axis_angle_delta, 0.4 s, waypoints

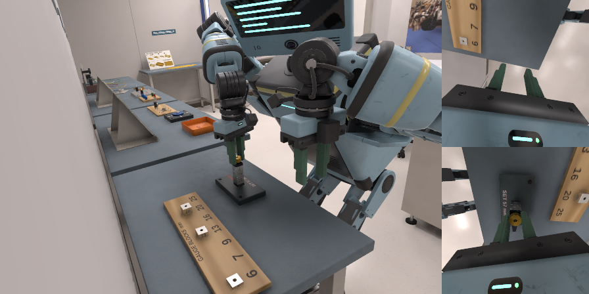R 414 55 106, 0 0 -100, 96 28 0, 24. L 412 341 176, 1 0 -100, -100 1 -1, 40. Base. Camera 760 687 439, -40 -84 -38, -88 46 -10

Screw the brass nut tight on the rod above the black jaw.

right position: -0.1 0.0 0.3; rotation: 0.00 0.01 1.00 41.8; gripper: 3.6
left position: 0.0 0.0 0.0
base: 0.0 0.0 0.0
